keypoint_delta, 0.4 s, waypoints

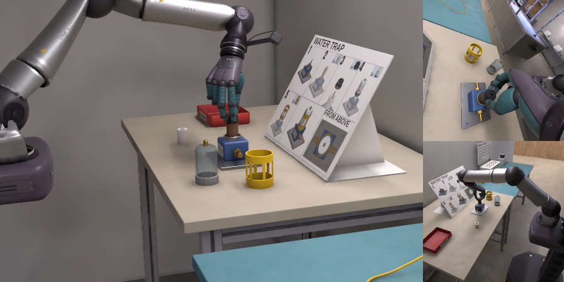R 35 379 1629, 0 100 0, -35 0 -94, 21, tips 15 28 124, 24 64 126, 6 65 125, -10 40 65, -21 39 59. Base. Camera 494, -1 26 96, 100 3 0

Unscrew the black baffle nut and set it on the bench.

R500500500495500486506500516t503532488i498484494m500485494r500500496l502501495 B500500500
